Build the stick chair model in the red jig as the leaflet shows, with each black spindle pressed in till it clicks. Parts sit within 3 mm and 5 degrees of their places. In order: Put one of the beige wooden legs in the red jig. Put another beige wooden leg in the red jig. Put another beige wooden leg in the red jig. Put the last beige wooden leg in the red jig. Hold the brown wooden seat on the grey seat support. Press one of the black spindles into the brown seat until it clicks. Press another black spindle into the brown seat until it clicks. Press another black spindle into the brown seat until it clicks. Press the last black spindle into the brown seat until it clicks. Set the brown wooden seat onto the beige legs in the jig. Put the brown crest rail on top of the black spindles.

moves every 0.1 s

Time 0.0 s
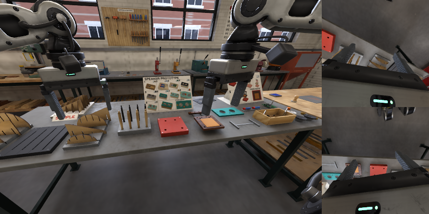C528 R543539316500600500411500455110e604497280 L445544316500600500411500455110e409511257 E474527

hold
B500500497
B500500491
B500500481
B500500471
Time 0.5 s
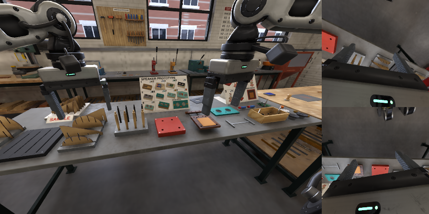C528 R543539316500600500411500455110e603497281 L445544316500600500411500455110e409511256 E474527

R501500500 L501500500 B500500462
B500500454
L501500500 B500500447
B500500440
R501500499 L501500501 B500500433
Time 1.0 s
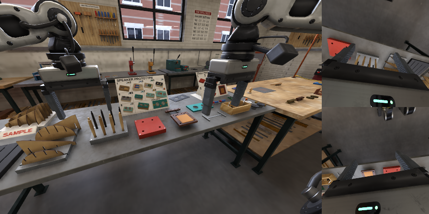C528 R543539316500600500411500455110e602498282 L445544316500600500411500455110e408511255 E474527

B500500428
B500500425
B500500422
R500500500 B500500420
B500500419
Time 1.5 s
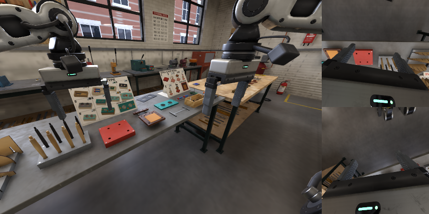C528 R543539316500600500411500455110e602498283 L445544317500600500411500455110e408511255 E474527

B500500419
B500500421
B500500424
B500500428
B500500433
